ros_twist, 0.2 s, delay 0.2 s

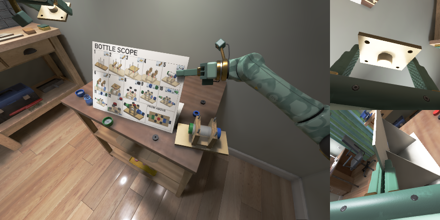R 618 -30 976, 19 96 -22, 82 -28 -50, 3. L 720 400 1140, 83 9 -55, -5 100 8, 85. Base. Head 3 48. Camera 214 4 1221, 67 3 -74, 5 -100 0

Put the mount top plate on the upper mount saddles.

right_twist: {linear: {x: 0.012, y: -0.009, z: 0.001}, angular: {x: 0.00, y: 0.00, z: 0.00}}
right_gripper: {position: 0.000}
left_twist: {linear: {x: 0.000, y: 0.000, z: 0.000}, angular: {x: 0.00, y: 0.00, z: 0.00}}
left_gripper: {position: 0.075}
cmd_vel: {linear: {x: 0.000, y: 0.000}, angular: {z: 0.00}}
head: {pan: 0.00, tilt: 0.00}
